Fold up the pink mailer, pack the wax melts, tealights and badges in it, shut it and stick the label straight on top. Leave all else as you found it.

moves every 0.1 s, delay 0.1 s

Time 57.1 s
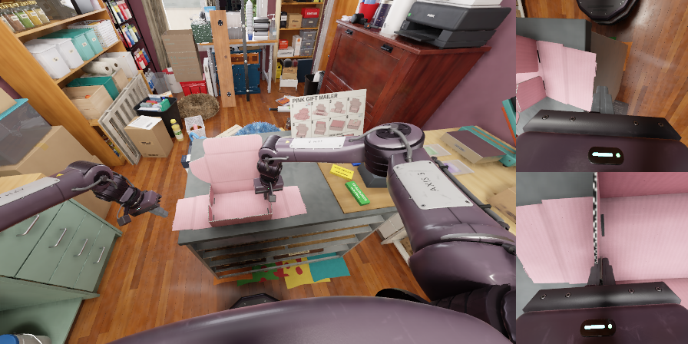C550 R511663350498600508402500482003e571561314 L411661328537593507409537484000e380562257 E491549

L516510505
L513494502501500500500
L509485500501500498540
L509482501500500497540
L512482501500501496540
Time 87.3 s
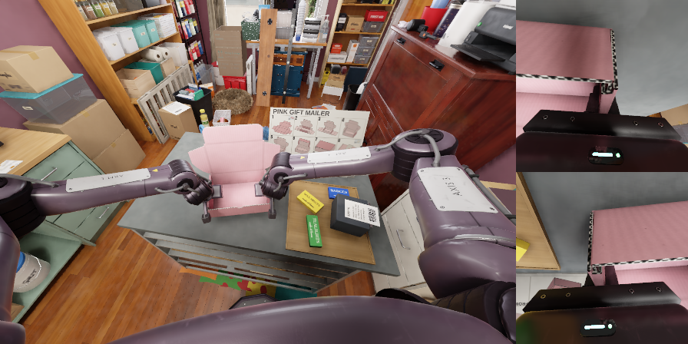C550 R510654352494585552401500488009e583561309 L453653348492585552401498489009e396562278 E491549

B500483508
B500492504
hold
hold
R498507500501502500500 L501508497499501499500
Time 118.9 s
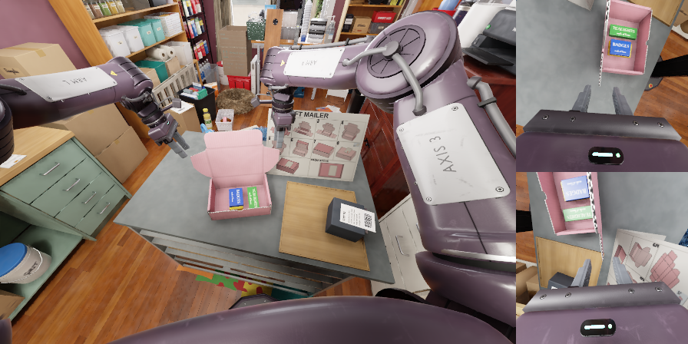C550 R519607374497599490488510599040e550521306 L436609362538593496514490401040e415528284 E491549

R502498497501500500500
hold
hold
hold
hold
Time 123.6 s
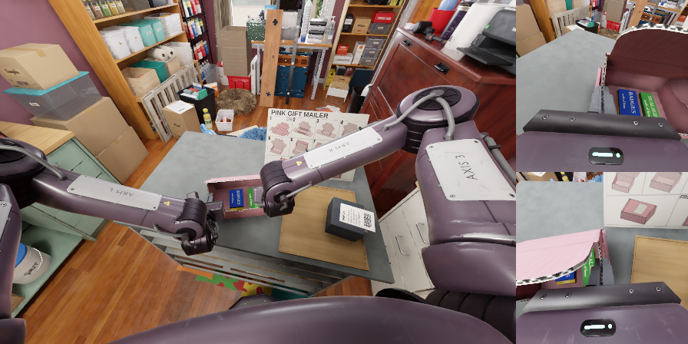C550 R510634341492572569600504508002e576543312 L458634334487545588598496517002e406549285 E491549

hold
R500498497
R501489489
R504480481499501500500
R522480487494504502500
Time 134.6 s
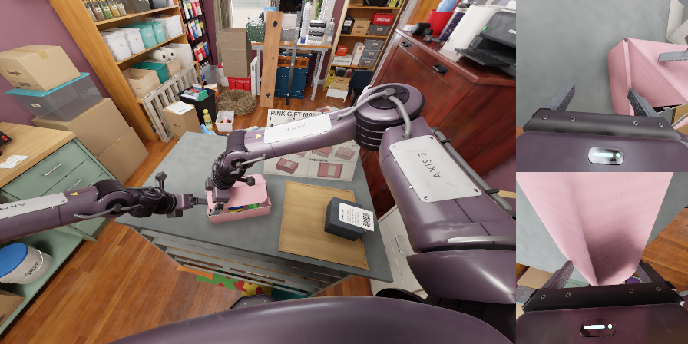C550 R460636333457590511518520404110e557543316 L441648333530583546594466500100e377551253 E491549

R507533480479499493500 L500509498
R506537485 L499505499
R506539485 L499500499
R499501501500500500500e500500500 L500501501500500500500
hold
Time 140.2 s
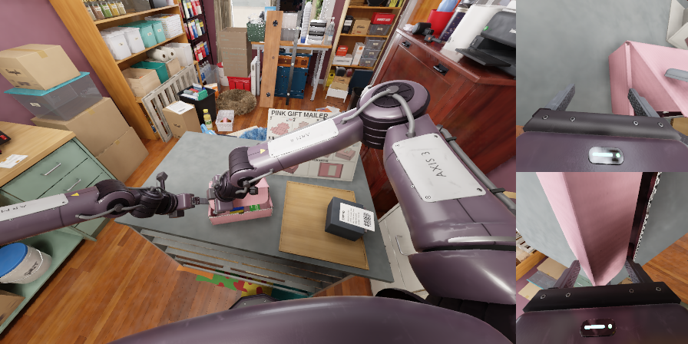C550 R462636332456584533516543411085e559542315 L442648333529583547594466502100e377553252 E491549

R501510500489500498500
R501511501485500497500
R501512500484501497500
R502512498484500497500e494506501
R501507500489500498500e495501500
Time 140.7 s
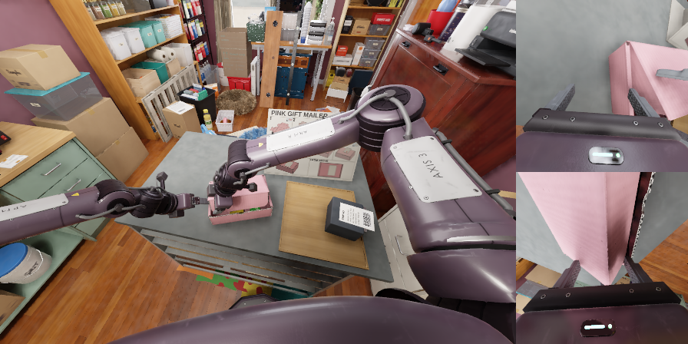C550 R462639331458589519517528406083e559544316 L442648333529583547594466502101e377553252 E491549

Re497500500
hold
hold
R502502500496500499525
R502503499493500499500
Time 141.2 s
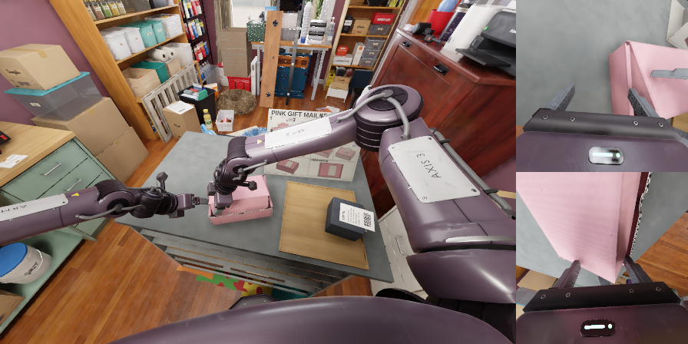C550 R462639331459590513518522404083e558544315 L442648333529583547594466502100e377553252 E491549

R502504497493500499500
R503505494493500499500
R503505492492500498500
R503506492491500498500
R502507491492500499500
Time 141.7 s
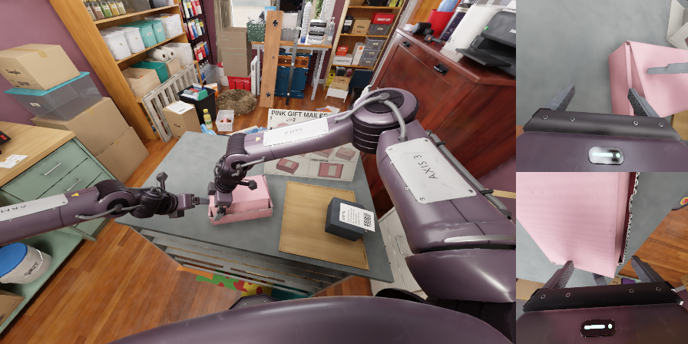C550 R463640329461592502518509402109e557545315 L442648333529583547594466502100e377553252 E491549

R503508490493500499500
R502507493495500499500
R502506495497500499500 L499510497
R502506495 L499506497
R502507496498500500500 L499502497
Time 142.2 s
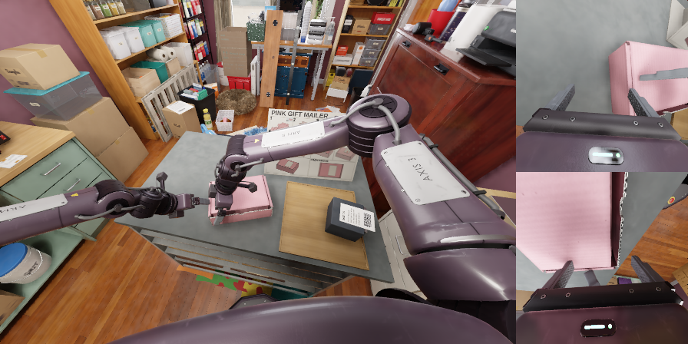C550 R463643325463593495518501402108e557548315 L442648332529584546594466502101e377553251 E491549

L499501497
hold
hold
hold
R503478497499499500460 L496494497
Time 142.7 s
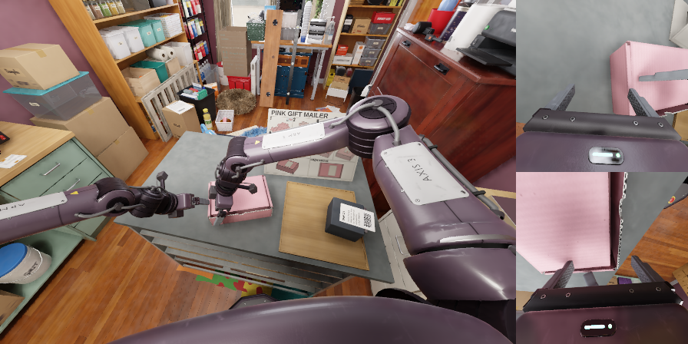C550 R463644325462593495518502402108e557548315 L442648332527585546595469502100e377552251 E491549

R508456496500498501460e515474497 L492484496500502502460
R525456496504495505460 L495473500502511504460
R543470494508491509500 L503469504503521506460
R554483494510490510460 L514476512505529507460e507486515
R557492494510491509460 L522486517507534507460e512487525
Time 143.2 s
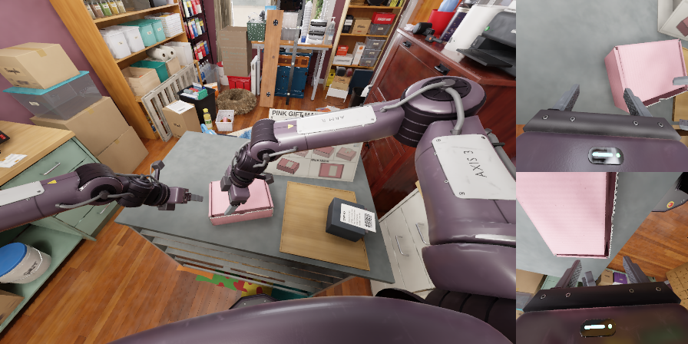C550 R477627323455589498527512404071e575539312 L441637333531585542595476480076e377549248 E491549

R556495494510491509462 L523490518509536507461
R556495493511491509500 L521490517510537506500
R555494493512491508500e563511448 L521489516512537505500
R556494492512491508500e556515439 L521490515512534504500
R556494493512492508500e550523431 L513494508508521503500
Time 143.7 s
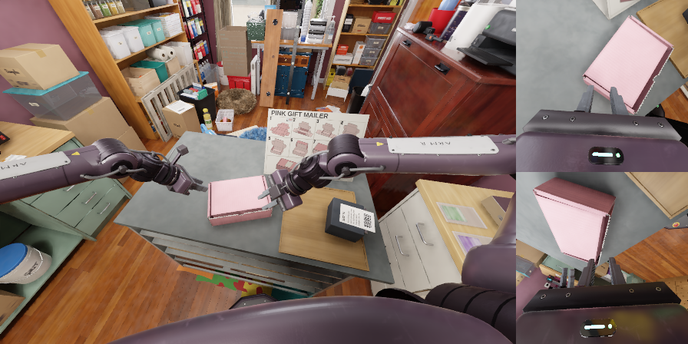C550 R511623319438578508539540417026e619544282 L453630343548583529555498416030e384542262 E491549

R556495493513492508500 L505497502
R556496493513492507500
R556496493513493506500
R557498494514494506500
R557501494514494506500
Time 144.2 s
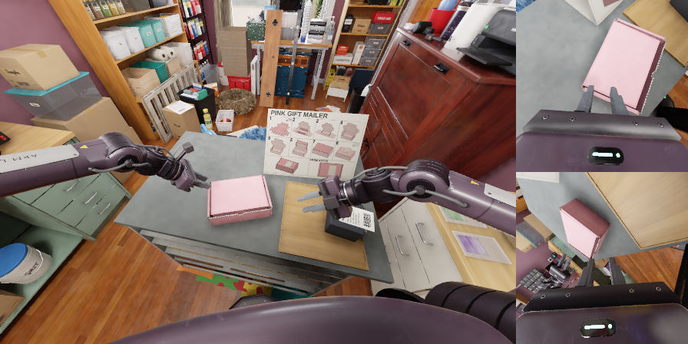C550 R542621317426565518542565437026e632561240 L454630345549583529550501413030e385542264 E491549

R558503494514494506500
R558503494515494506500
R558503494515495506500
R557503494515495505500e497496487
R557503494515495505500e499495497
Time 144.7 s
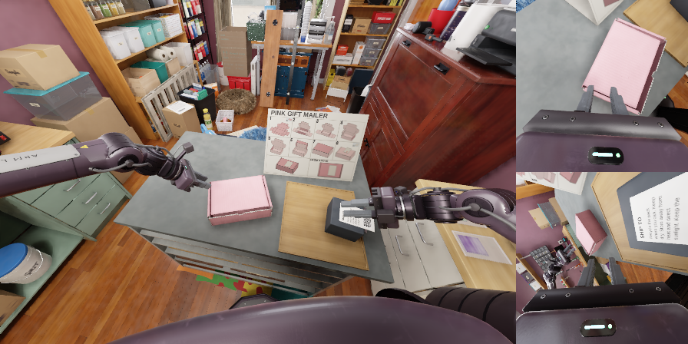C550 R574623314417549526538585463026e629561221 L454630345549583529550501413030e385542264 E491549

R557503493515496505500e502492504
R556502493515497505500
R555504494514498504500
R551513495509498502500
R542524496
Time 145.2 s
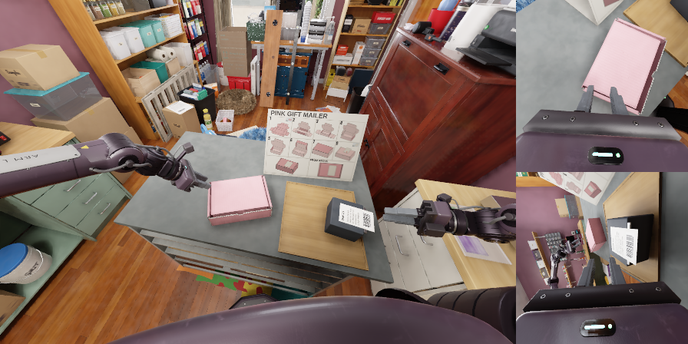C550 R603625311412535532532594487026e630557224 L454630345548583529550501413030e385542264 E491549

R521535499
R503543501
R496534500
R497515499
hold
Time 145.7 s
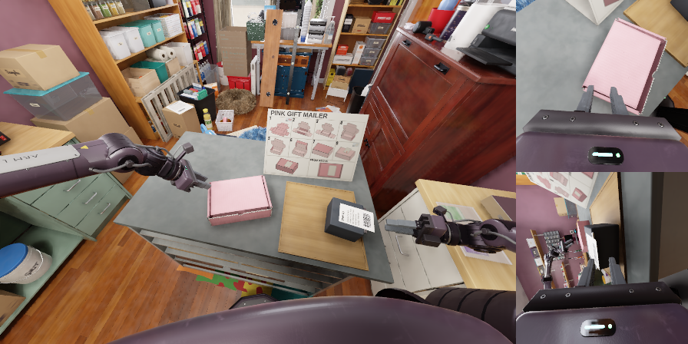C550 R611643310411534532532594488026e632560238 L454630344548583529550501413030e384542264 E491549

hold
hold
hold
R498499500 L499500499
R497499500 L497500499
R497499499
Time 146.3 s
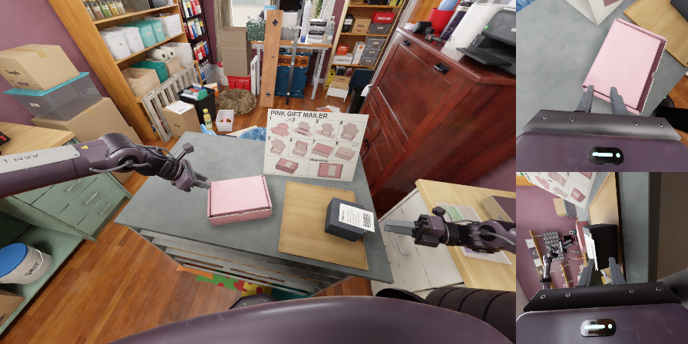C550 R611644311412534532532594488026e632560238 L454630345548583529550501413030e384542264 E491549

L498499498
hold
hold
R492497501
R484496503501501500500
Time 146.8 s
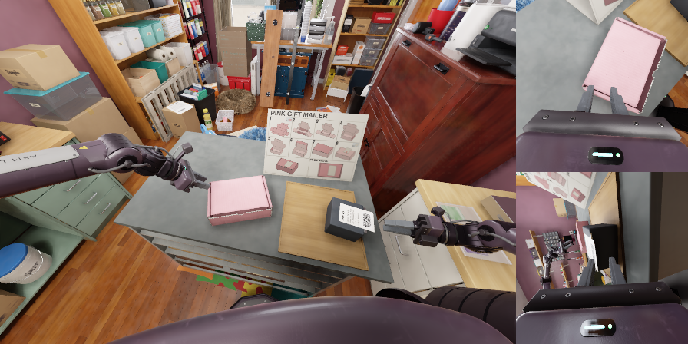C550 R610644311412534532532594488026e632560238 L454630344548583529550501413030e384542264 E491549

R478497505
R474497508
R479498507
R488499503
R495500500
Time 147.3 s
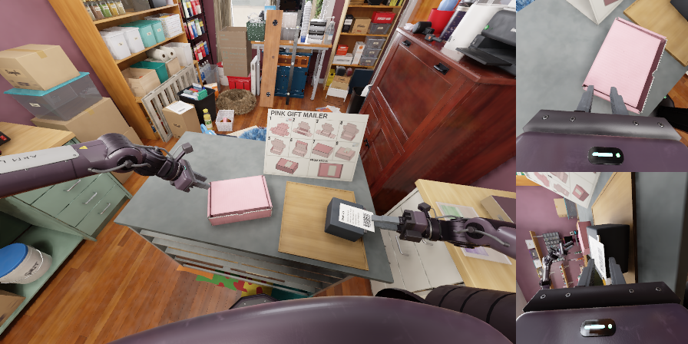C550 R600643315412534533532594488026e632562235 L454630344548583529550501413030e384542264 E491549

hold
hold
R499498499500500500494
hold
hold
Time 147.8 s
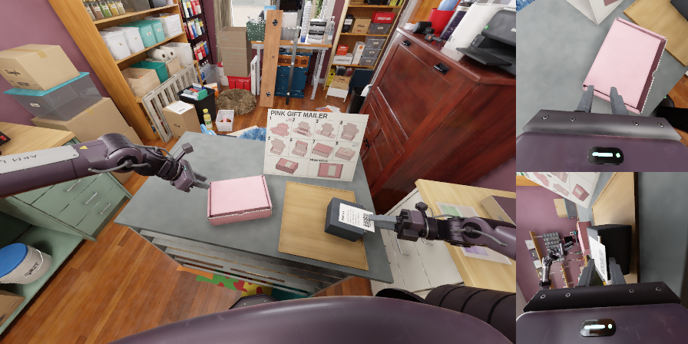C550 R598643315412534533532594488026e631562234 L454630344548583529550501413030e384542264 E491549

R500499498
R500499498500500500494
hold
R499499499500500500495
hold
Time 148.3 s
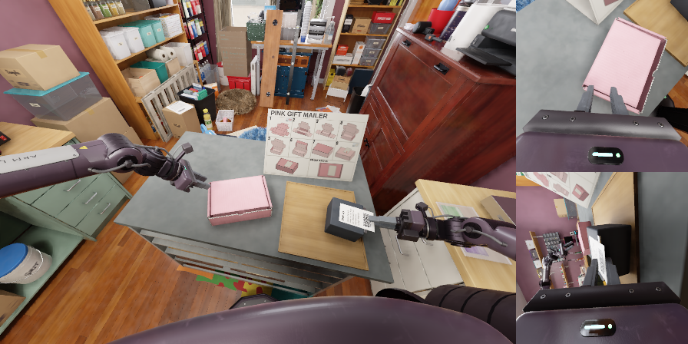C550 R598643315412534533532594488008e631562234 L454630344548583529550501413030e384542264 E491549

R499499499500500500497
hold
R499499498
R500495498500500499500
R502489497500500499497
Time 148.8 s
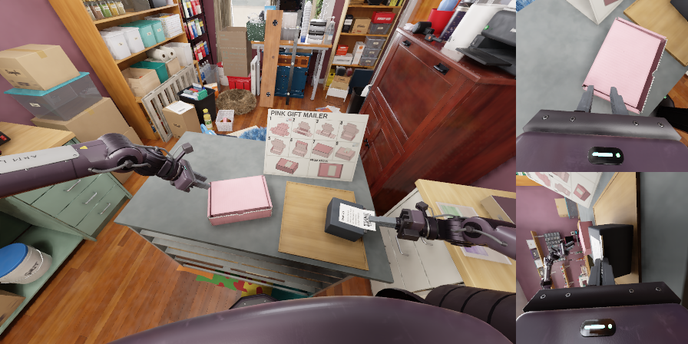C550 R598642315412533533531594489001e632562235 L454630345548583529550501413030e384542264 E491549

R505479496
R506470495
R504463497
R503462498
R501475498
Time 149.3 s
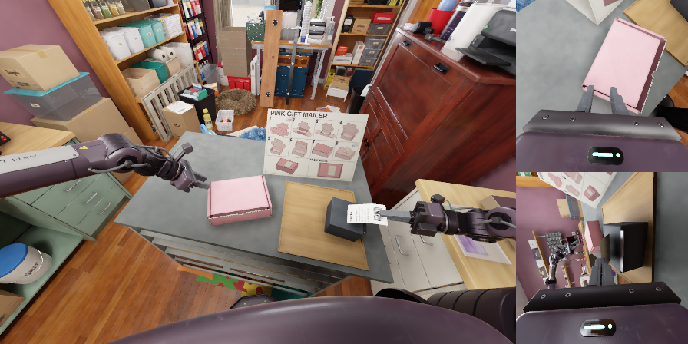C550 R601625314412534533532594488000e631556227 L454630345548583529550501413030e384542264 E491549

hold
hold
hold
R479500503500506499500
R457499507499512498500
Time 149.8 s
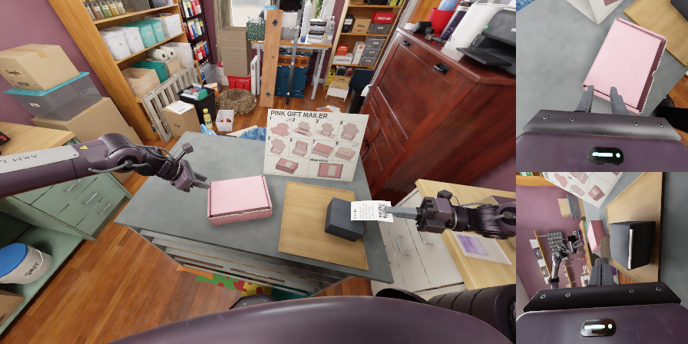C550 R600624314412534534532594488000e631556226 L454630344548583529550501413030e384542264 E491549

R449497508499514498500
R450498508499515499500e484524468
R451499509499515499500e485524475
R451499509500515499500e487520482
R451499509500515499500
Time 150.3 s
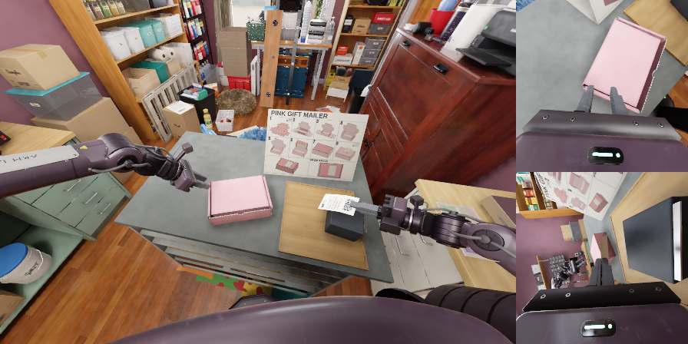C550 R574623319425538555530593477000e624568209 L454630345549583529550501413030e385542264 E491549

R453498509500514499500e499505500
R461498507500512500500e503502507
R468499504500510500500e502507507
R473498504500509500500e510496519
R475498504501508499500e525469548
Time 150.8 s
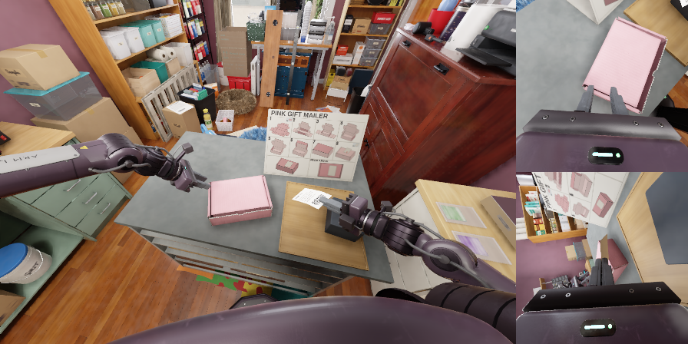C550 R552623324440538570525592471000e623572208 L454630345548583529550501413030e385542264 E491549

R475500504501508500500e528461570
R474500504500508501500e518472578
R475499504500507500500
R474499503501508500500
R471499504502509500500e484505590
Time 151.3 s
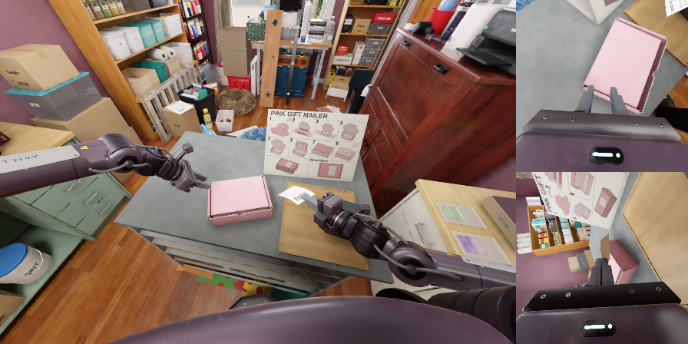C550 R538623326451538578521592468000e632558242 L454630345548583529550501413030e385542264 E491549

R469499505501510500500e472520586
R465498506501511500500e460537577
R461498507502511501500e447555564
R462499505502511501500e444566542
R471500503501509501500e458561512
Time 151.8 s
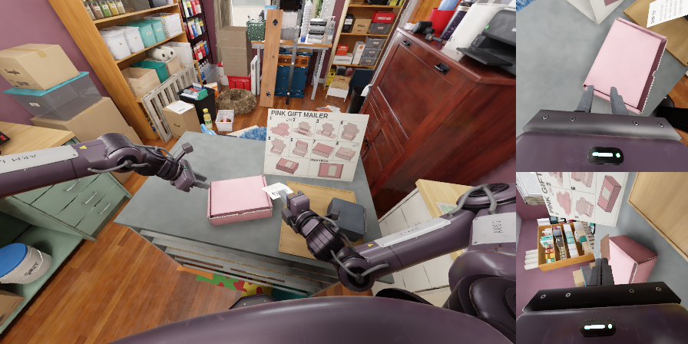C550 R519623329466537587513593466000e615573284 L454630344548583529550501413030e385542263 E491549

R480499502501506500500e474555486
R484498502502505500500e481554471
R486498502502505500500e478552465
R485499503502505500500e473546465
R475499506502506500500e457544468
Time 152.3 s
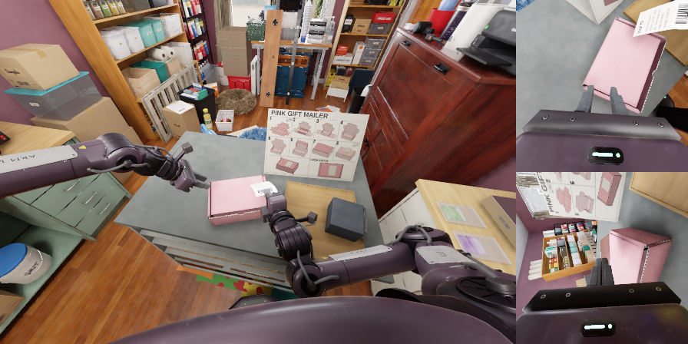C550 R508623331476536590509593466000e598605277 L454630344548583529550501413030e385542264 E491549

R462499508502506500500e440542472
R469499505501504500500e452527481
R487499501e480510493
R499498499
hold
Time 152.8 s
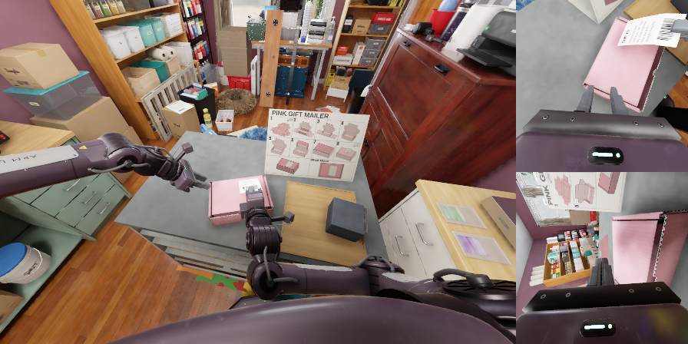C550 R496623334483535592507594466000e577622264 L454630344549582529550501413030e386542264 E491549

hold
hold
hold
hold
hold
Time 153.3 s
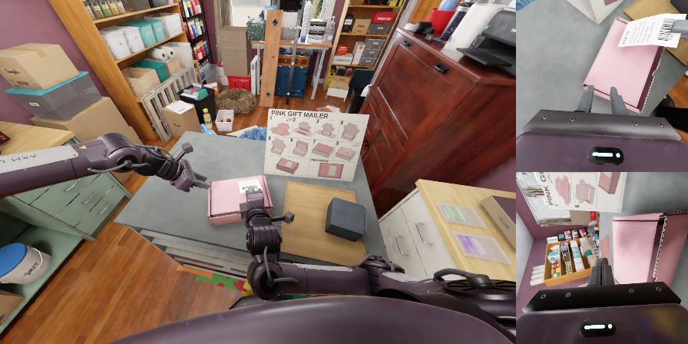C550 R496623334483534592506594466000e577622265 L454630344549583529550501413030e385542264 E491549

R502500499
hold
hold
R488509502e489506491
R477520506e479511482
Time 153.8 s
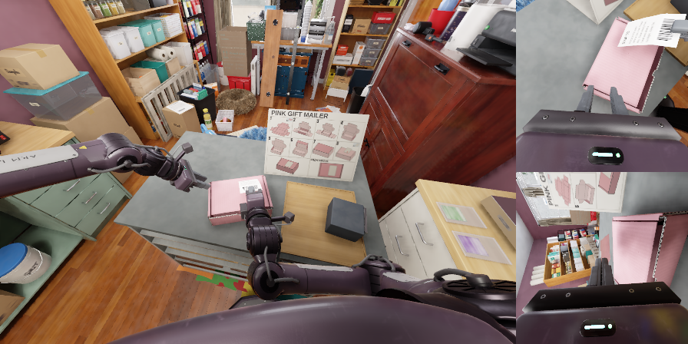C550 R495624334483534592506594467000e577622265 L454630344549583529550501413030e385542264 E491549

R484523504e486509480
R495521501e497505481
R501519498e501503482
R503517496e503502488
R502514496
